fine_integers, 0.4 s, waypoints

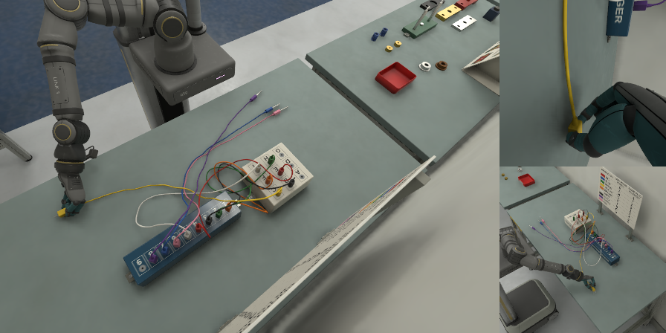R 347 -520 16, -1 -70 -71, 100 0 -1, 4, tips 13 28 104, 13 52 104, 5 38 53. Base. Camera 804 -329 747, -33 36 -87, 62 78 10
34716,-52030,1643,17665,17654,-7320,448,1266,2789,10357,1312,5224,10429,540,3770,5270,0,0,0

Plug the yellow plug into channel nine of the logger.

34827,-50875,5083,17659,17654,-7321,0,1291,3439,10183,1358,4504,10282,539,3775,5256,2,-20,1
